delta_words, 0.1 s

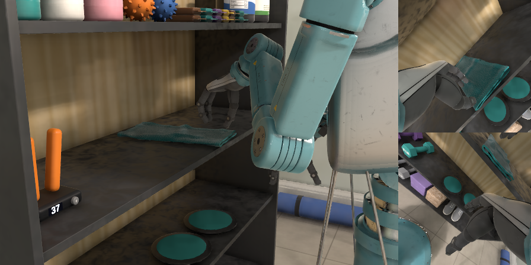R 249 393 1011, 15 99 -8, -87 17 46, 96, tips 15 -12 123, 21 106 124, 4 106 125. L 48 238 1040, -12 99 9, 80 15 -58, 41, tips 15 -19 124, 21 -75 125, 4 -75 125. Camera 1001, 0 25 97, 100 0 0

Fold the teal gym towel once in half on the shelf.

R right 0 L right 1 tipaway 0t500501500i499500500
